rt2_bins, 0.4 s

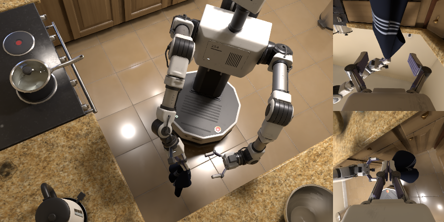R 719 -35 996, 33 64 -69, 47 -75 -47, 1. L 651 76 877, 53 -85 0, 85 53 0, 93. Camera 1111 -108 2317, -42 -6 -91, -29 95 8

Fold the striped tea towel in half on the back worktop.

0 128 128 128 128 128 128 255 128 128 128 128 128 128 9
